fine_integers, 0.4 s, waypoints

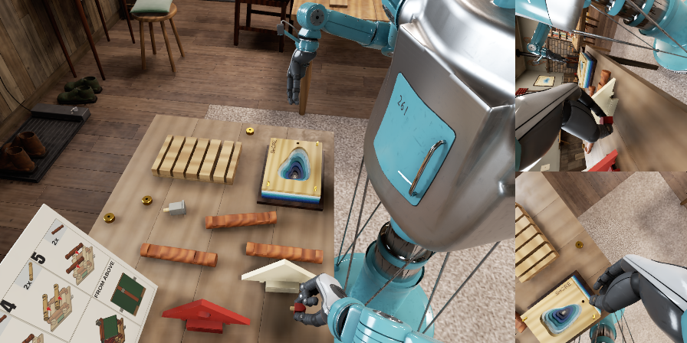R 245 -365 151, 23 80 -55, 0 -57 -82, 12, tips 16 33 125, 21 60 126, 4 60 125. L 384 199 72, 54 -19 -82, 33 94 0, 4, tips 16 -33 124, 16 -60 126, 7 -44 67. Base. Camera 525 466 748, -14 -68 -72, -98 20 1
24530,-36485,15088,-21650,1292,-2514,1185,1557,3336,12468,2111,6045,12587,383,5998,12545,38391,19938,7169,4275,25000,-1317,364,1558,-3310,12391,1557,-5952,12564,656,-4396,6723,0,0,0

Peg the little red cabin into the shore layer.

24525,-36485,15087,-21652,1291,-2514,1121,1574,3386,12423,2112,6080,12583,405,5996,12568,38381,19887,13734,4289,25002,-1350,19,1637,-4041,12181,1672,-5256,12322,658,-4399,6371,-6,-5,0
